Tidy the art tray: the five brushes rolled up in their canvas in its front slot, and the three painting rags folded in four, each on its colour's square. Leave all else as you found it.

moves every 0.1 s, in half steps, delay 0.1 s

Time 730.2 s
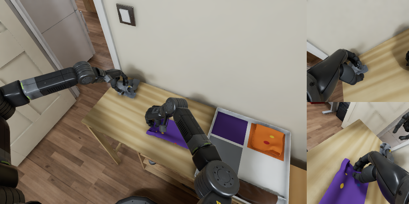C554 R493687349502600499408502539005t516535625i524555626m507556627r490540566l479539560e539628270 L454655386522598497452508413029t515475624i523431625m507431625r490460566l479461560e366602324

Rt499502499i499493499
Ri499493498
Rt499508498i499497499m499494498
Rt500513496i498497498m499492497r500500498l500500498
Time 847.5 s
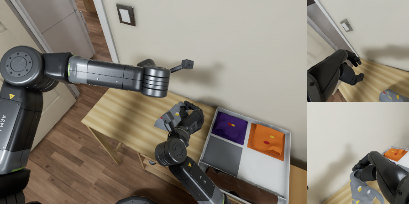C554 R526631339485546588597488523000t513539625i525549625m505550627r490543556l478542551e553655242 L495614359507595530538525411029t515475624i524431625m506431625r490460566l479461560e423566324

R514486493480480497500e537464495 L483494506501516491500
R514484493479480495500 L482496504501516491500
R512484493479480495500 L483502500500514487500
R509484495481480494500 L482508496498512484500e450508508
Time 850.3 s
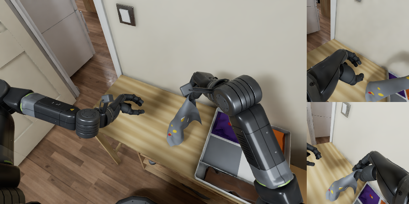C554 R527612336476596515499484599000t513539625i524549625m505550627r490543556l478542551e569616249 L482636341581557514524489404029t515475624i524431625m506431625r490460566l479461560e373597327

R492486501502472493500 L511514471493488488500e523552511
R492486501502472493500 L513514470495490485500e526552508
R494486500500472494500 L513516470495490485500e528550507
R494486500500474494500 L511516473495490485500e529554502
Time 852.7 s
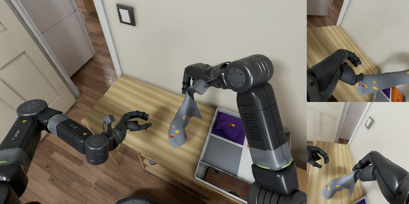C554 R524607337481598507457486589000t513539625i525549625m505549627r490543556l478542551e565610255 L487643330589540524536473411029t515475624i524431625m506431625r490460566l479461560e385626328

hold
hold
hold
hold
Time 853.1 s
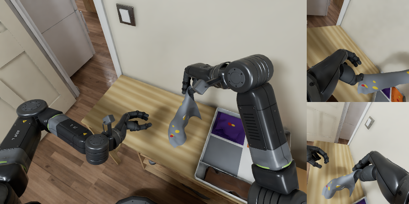C554 R524607337481598507457486589000t513539625i525549625m505549627r490543556l478542551e565610255 L487643330589540524536473411029t515475624i524431625m506431625r490460566l479461560e385626328

hold
hold
hold
hold
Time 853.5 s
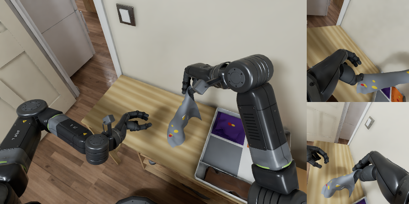C554 R524607337481598507457486589000t513539625i525549625m505549627r490543556l478542551e565610255 L487643330589540524536473411029t515475624i524431625m506431625r490460566l479461560e385626328

hold
hold
hold
hold
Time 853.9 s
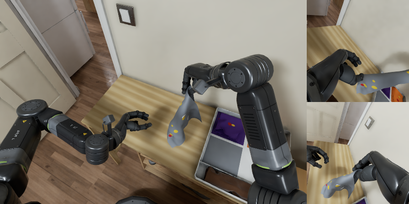C554 R524607337481598507457486589000t513539625i525549625m505549627r490543556l478542551e565610255 L487643330589540524536473411029t515475624i524431625m506431625r490460566l479461560e385626328

hold
hold
hold
hold
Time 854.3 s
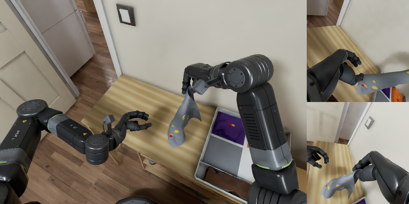C554 R524607337481598507457486589000t513539625i525549625m505549627r490543556l478542551e565610255 L487643330589540524536473411029t515475624i524431625m506431625r490460566l479461560e385626328

hold
hold
hold
hold
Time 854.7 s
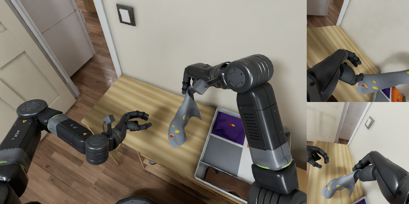C554 R524607337481598507457486589000t513539625i525549625m505549627r490543556l478542551e565610255 L487643330589540524536473411029t515475624i524431625m506431625r490460566l479461560e385626328

hold
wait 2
R499498498499508498500
R501498497501516497500
R501498497503524497500
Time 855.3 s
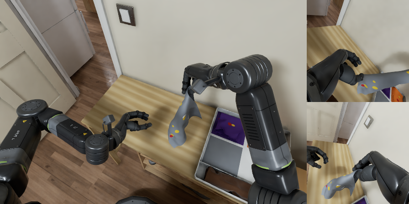C554 R524607337482598507460486591000t513539625i525549625m505549627r490543556l478542551e565610255 L487643330589540524536473411029t515475624i524431625m506431625r490460566l479461560e385626328

R501500496504530499500
R501498496504532499500
R501498496503534497500
R499498496503534497500
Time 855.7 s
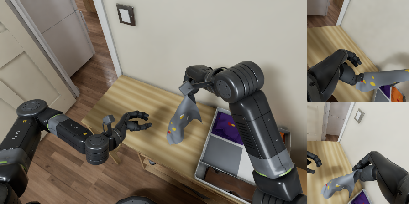C554 R525607337485598513481484597000t513539625i525549625m505549627r490543556l478542551e567610253 L487643330589540524536473411029t515475624i524431625m506431625r490460566l479461560e385626328

R499496498503534497500
R499496498503532497500
R499498496503532497500
R499500496503534497500
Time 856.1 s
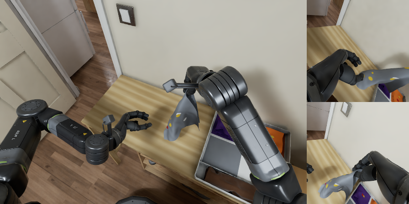C554 R525607337491598518505482598000t514539625i525549625m505549627r490543556l478542551e567609253 L487643330589540524536473411029t515475624i524431625m506431625r490460566l479461560e385626328

R499498496501534497500
R501498497501534497500
R501498497503534497500
R499498496503532497500
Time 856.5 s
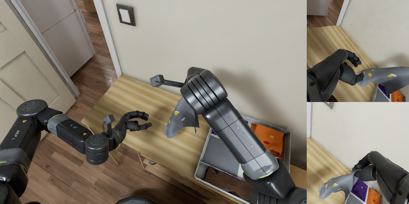C554 R525607337498598521530480593000t514539625i525549625m505549627r490543556l478542551e565607255 L487643330589540524536473411029t515475624i524431625m506431625r490460566l479461560e385626328

R499498496503532497500
R499498498503534497500e483482519
R499500498503534497500
R499500498501534497500
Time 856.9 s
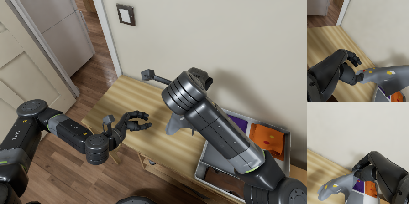C554 R526607337506597523552477582000t514539625i525549625m505549627r490543556l478542551e562604259 L487643330589540524536473411029t515475624i524431625m506431625r490460566l479461560e385626328

R499498498501534496500e479472518 L501498497
R499498498499534496500e480460516
R501498497499532496500e476458517
R501498497499532496500e478462514
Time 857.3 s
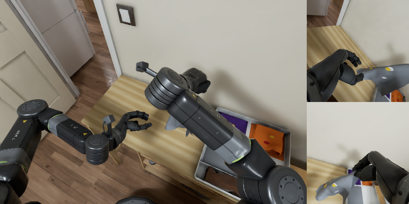C554 R526607337514597521570475567000t514539625i525549625m505549627r490543556l478542551e558599263 L487643330589540524536473411029t515475624i524431625m506431625r490460566l479461560e385626328

R499496498499534498500e475454513
R499498498497534499500e470438511
R499498498497534497500e468426505
R501498497499534496500e462426505
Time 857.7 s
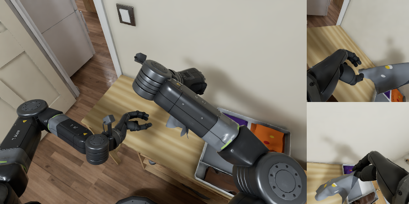C554 R526607337520597515584475548000t514539625i525549625m505549627r490543556l478542551e552588266 L487643330589539524536473411029t515475624i524431625m506431625r490460566l479461560e385626328

R499498498499532496500e458440507
R501496497499532498500e454446508
R501498497499534498500e450450508
R501496497499534498500e444456510
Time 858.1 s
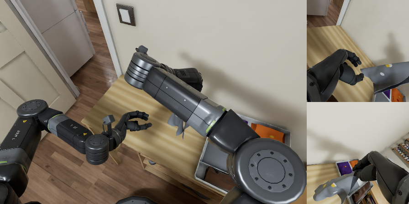C554 R526608337526596508593473526000t514539625i525549625m505549627r490543556l478542551e543575267 L487643330589540524536473411029t515475624i524431625m506431625r490460566l479461560e385626328

R499496498499532496500e442464510
R501498497499532496500e439472514
R501496497499532498500e438476512
R501498497499532498500e440486511
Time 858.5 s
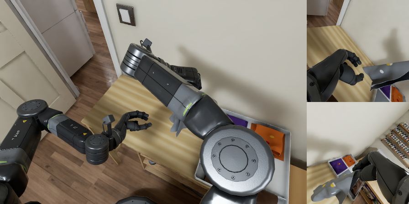C554 R526608337529596501596471502000t514539625i525549625m505549627r490543556l478542551e531566269 L487643330589539524536473411029t515475624i524431625m506431625r490460566l479461560e385626328

R503496497499528498500e446492511
R503498497499520498500e457496509
R501498497499514498500
Re481500505
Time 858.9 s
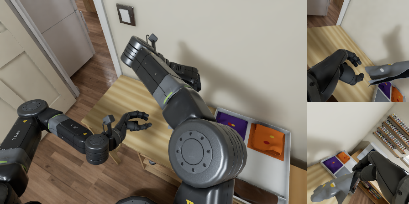C554 R526607337530595495594469485000t514539625i525549625m505549627r490543556l478542551e520564271 L487643330589540524536473411029t515475624i524431625m506431625r490460566l479461560e386626329

R501498496500502500500
hold
hold
hold
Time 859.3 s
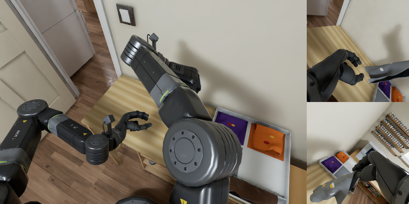C554 R526607337530595494594469483000t514539625i525549625m505549627r490543556l478542551e517564271 L487643330589540524536473411029t515475624i524431625m506431625r490460566l479461560e386626328

hold
R503498497
hold
hold
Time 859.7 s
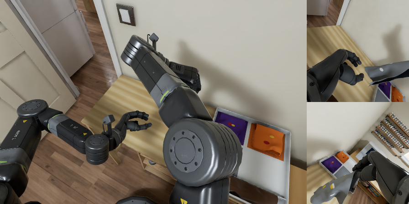C554 R527607337530595494594469483000t514539625i525549625m505549627r490543556l478542551e518564271 L487643330589540524536473411029t515475624i524431625m506431625r490460566l479461560e386626328

hold
hold
hold
hold
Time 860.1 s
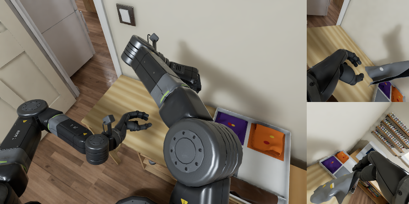C554 R527608337530595494594469483000t514539625i525549625m505549627r490543556l478542551e518564271 L487643330589540524536473411029t515475624i524431625m506431625r490460566l479461560e386626328

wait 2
L504492499505500496500
L508484497512500491500
L512478498516500486500e504526492
L516474498517500483500e505532490
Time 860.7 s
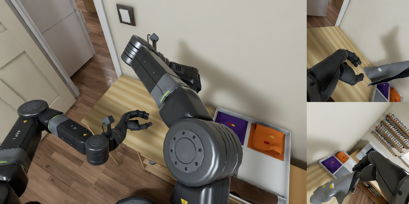C554 R527608337530595494594469483000t514539625i525549625m505549627r490543556l478542551e518564271 L488642330590536525535476410029t515475624i524431625m506431625r490460566l479461560e386627328

L516472498519500482500e507530491
L517470500521500482500e507528491
L515472501520498480500e507530489
R501496496 L517472500520498480500e509532488
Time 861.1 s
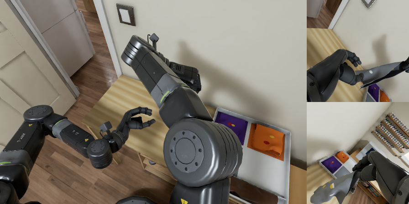C554 R527608337530595494594469483000t514539625i525549625m505549627r490543556l478542551e518564271 L492636331593520529533484407029t515475624i524431625m506431625r490460566l479461560e387633326

L517472500519500482500e508534487
L515472501519500482500e507534485
L517470500520500480500e508534482
L520470501519500481500e512536481
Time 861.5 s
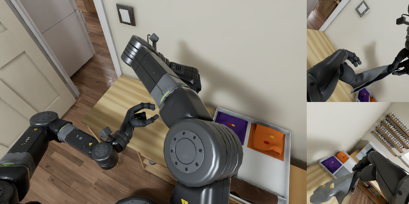C554 R527607337530595494594469483000t514539625i525549625m505549627r490543556l478542551e518564271 L495629332595503531532494405029t515475624i524431625m506431625r490460566l479461560e389640324

L525470504513500489500e520534484
L530470506507500495500e530528489
L532470507e535522492
L532472507e537520491
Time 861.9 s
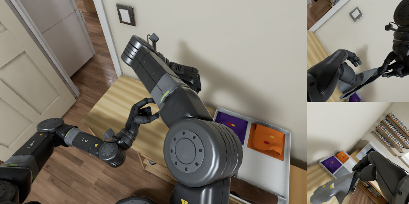C554 R527608337530595494594469483000t514539625i525549625m505549627r490543556l478542551e518564271 L500623333595491531531500405029t515475624i524431625m506431625r490460566l479461560e394647321

L525478506e529516492
L517486505e521512493
L508490499
hold
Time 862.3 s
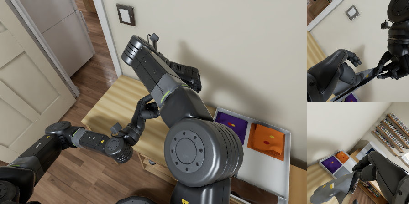C554 R527607337530595494594469483000t514539625i525549625m505549627r490543556l478542551e518564271 L506618335595491531531500405029t515475624i524431625m506431625r490460566l479461560e400651319

hold
L501498497
hold
L506496498
L512494498499498498500e516514492
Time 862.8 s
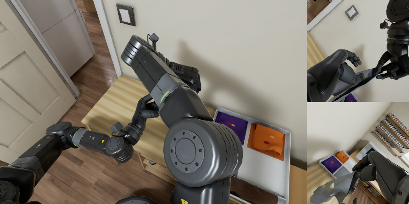C554 R527607337530595494594469483000t514539625i525549625m505549627r490543556l478542551e518564271 L506618335595491531531500405029t515475624i524431625m506431625r490460566l479461560e401651319

L518494498e525520487
L521494499e525518487
L522492501e524514489
L522492503e524512489
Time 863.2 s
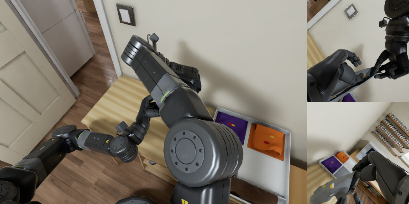C554 R527607337530595494594469483000t514539625i525549625m505549627r490543556l478542551e518564271 L510617336594490532532500405029t515475624i524431625m506431625r490460566l479461560e405654317

L523496505e524512489
L523496505e524512489
L520496503e521512488
L518496502e519510489
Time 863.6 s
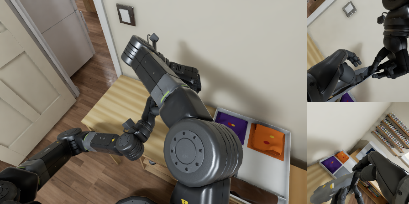C554 R527608337530595494594469483000t514539625i525549625m505549627r490543556l478542551e518564271 L515616337594491532532500405029t515475624i524431625m506431625r490460566l479461560e410656315

L513498502e515512488
L511498500e512512487
L506496498
hold
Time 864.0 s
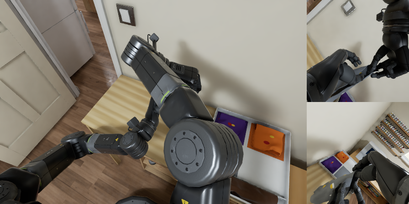C554 R527607337530595494594469483000t514539625i525549625m505549627r490543556l478542551e518564271 L517616338594490532532500405029t515475624i524431625m506431625r490460566l479461560e414659312

hold
R501498497
hold
L501504496e499510492
L501512496e498518484
L499520496e494522479
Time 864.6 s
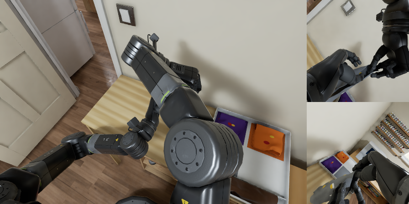C554 R527607337530595494594469483000t514539625i525549625m505549627r490543556l478542551e518564271 L517616338594490532532500405029t515475624i524431625m506431625r490460566l479461560e414660311

L498524494e491524476
L497526492e490526474
L497526492e492524473
L498526490e492524471
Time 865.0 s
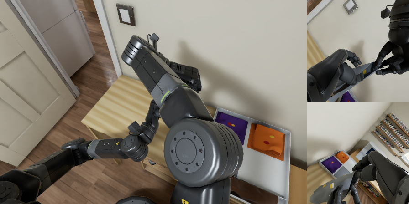C554 R527607337530595494594469483000t514539625i525549625m505549627r490543556l478542551e518564271 L517622338594491532532500405029t515475624i524431625m506431625r490460566l479461560e413665306

L498524490e492524471
L497524491e490522472
L495526491e490522472
L495524491e490520472
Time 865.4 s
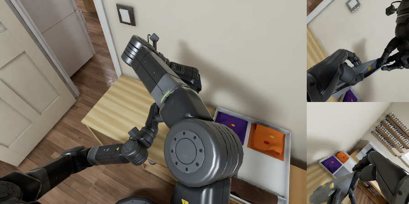C554 R527607337530595494594469483000t514539625i525549625m505549627r490543556l478542551e518564271 L516628336594491532532500405029t515475624i524431625m506431625r490460566l479461560e411670300

L497524491e491520469
L497524491e491518469
L497526492e491520469
L497526492e493520464
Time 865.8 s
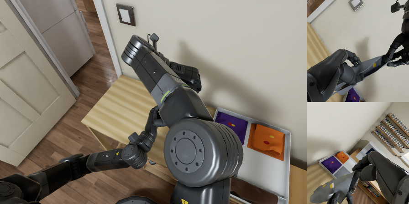C554 R527607337530595494594469483000t514539625i525549625m505549627r490543556l478542551e518564271 L515633335594490532532500405029t515475624i524431625m506431625r490460566l479461560e409674293

L495526493e491516469
L495526491
L495524491
L497524491
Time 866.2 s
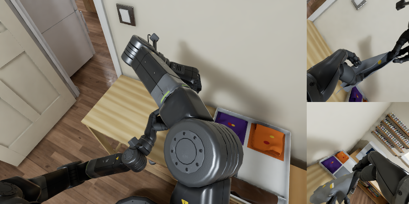C554 R527607337530595494594469483000t514539625i525549625m505549627r490543556l478542551e518564271 L514640334594490532532500405029t515475624i524431625m506431625r490460566l479461560e407677287

L497524492e493512475
L497524492e495514468
L497522492e495512470
L497516492e495508481
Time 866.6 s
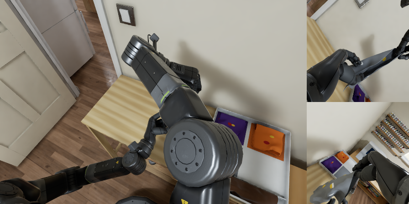C554 R527608337530595494594469483000t514539625i525549625m505549627r490543556l478542551e518564271 L513645332594490532532500405029t515475624i524431625m506431625r490460566l479461560e406680282

L499508496e497504491
hold
hold
hold
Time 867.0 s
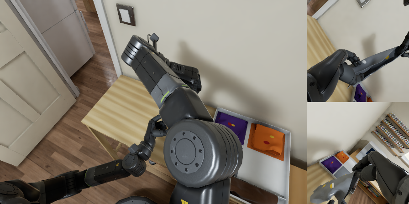C554 R527607337530595494594469483000t514539625i525549625m505549627r490543556l478542551e518564271 L513648332594490532532500405029t515475624i524431625m506431625r490460566l479461560e405681279

L501498496
hold
Lt500496501i500504501m500505500
L501500496
L502502493t500496500i500505500m500505500
L502502493t500494500i500507500m500506500
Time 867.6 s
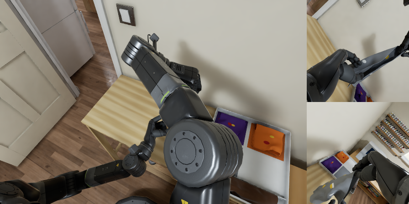C554 R527607337530595494594469483000t514539625i525549625m505549627r490543556l478542551e518564271 L513648331594490532532500405022t515472625i524435626m506435626r490460566l479461560e405681279

L502500493i500507500m500505500
Lt500495500i500506500m500506500
Lt500495500i500507500m500506500
Lt500495500i500507500m500506500
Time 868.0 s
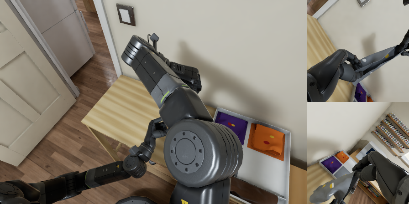C554 R527607337530595494594469483000t514539625i525549625m505549627r490543556l478542551e518564271 L513649331594490532532500405009t515466625i524442626m506441626r490460566l479461560e405681278

Lt500495500i499507500m500506500
Lt500494500i499508499m500506500
Lt500494499m500506499
Lt500491499m500507499
